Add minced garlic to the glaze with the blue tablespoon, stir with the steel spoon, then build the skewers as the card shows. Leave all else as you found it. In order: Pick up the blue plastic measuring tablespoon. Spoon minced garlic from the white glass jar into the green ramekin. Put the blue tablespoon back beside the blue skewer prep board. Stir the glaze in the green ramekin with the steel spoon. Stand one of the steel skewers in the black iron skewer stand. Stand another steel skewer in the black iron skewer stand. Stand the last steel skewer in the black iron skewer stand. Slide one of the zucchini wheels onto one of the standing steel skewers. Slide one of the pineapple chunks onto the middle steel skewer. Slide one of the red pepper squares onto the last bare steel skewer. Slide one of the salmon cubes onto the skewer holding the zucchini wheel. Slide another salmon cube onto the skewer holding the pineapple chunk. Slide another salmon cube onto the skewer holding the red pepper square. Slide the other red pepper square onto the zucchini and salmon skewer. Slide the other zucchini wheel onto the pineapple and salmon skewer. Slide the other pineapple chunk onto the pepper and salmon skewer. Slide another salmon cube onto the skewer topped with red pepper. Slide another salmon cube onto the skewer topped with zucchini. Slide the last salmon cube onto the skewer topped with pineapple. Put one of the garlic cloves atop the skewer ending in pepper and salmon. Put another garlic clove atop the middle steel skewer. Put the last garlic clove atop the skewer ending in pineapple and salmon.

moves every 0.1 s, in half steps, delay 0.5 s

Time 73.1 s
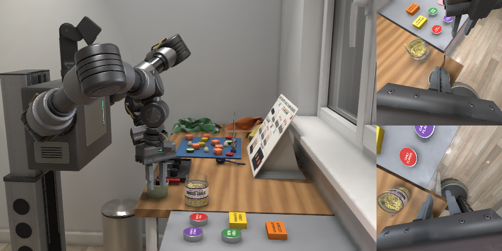C513 R477612523500600500421500438032e452523470 L476604559533578448407519468002e488517634

hold
hold
hold
hold
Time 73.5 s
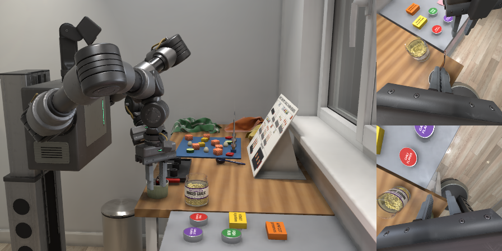C513 R477612523500600500421500438032e452523470 L476604559533578448407519468002e488517634

hold
hold
hold
hold
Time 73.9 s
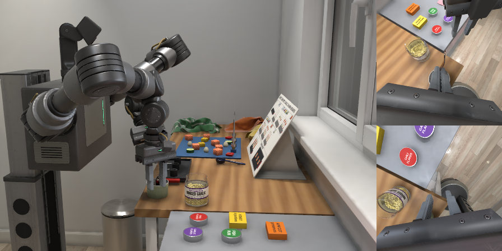C513 R477612523500600500421500438032e452523470 L476604559533578448407519468002e488517634

hold
hold
hold
hold
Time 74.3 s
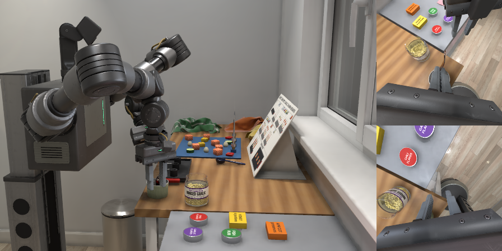C513 R477612523500600500421500438032e452523470 L476604559533578448407519468002e488517634

hold
hold
hold
hold
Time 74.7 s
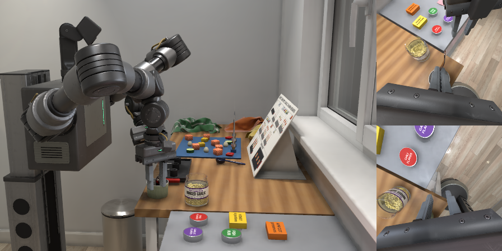C513 R477612523500600500421500438032e452523470 L476604559533578448407519468002e488517634

hold
hold
hold
hold
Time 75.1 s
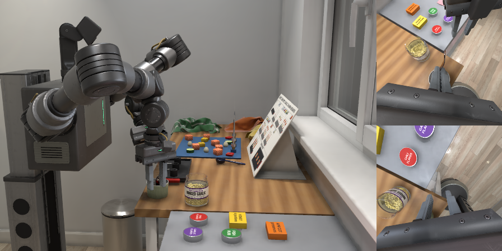C513 R477612523500600500421500438032e452523470 L476604559533578448407519468002e488517634

hold
hold
hold
hold
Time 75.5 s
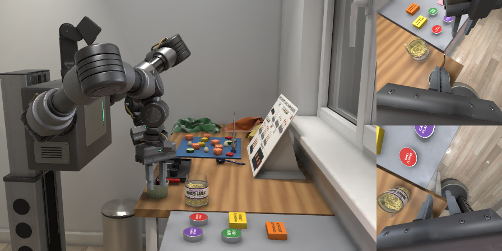C513 R477612523500600500421500438032e452523470 L476604559533578448407519468002e488517634

hold
hold
hold
hold
